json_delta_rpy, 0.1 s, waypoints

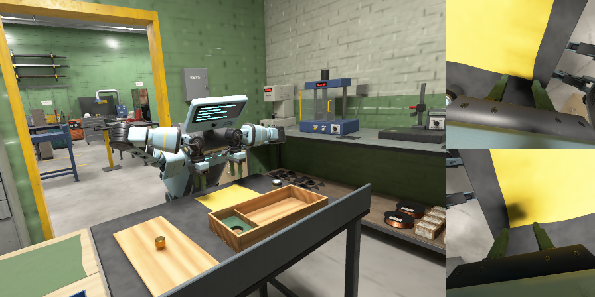R 377 -231 65, -1 0 -100, 100 -3 -1, 50. L 389 -11 66, 0 0 -100, -100 5 0, 50. Base. Camera 1280 -795 463, -76 61 -21, 63 77 -8

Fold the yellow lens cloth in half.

{"right": {"position": {"x": 0.6, "y": -0.7, "z": -19.5}, "rotation": {"roll": 0.2, "pitch": -0.2, "yaw": -0.6}}, "left": {"position": {"x": 0.6, "y": 0.3, "z": -20.1}, "rotation": {"roll": -0.2, "pitch": 0.0, "yaw": 1.4}}, "base": {"forward": 0.1, "left": 0.1, "turn_left": 0.0}}
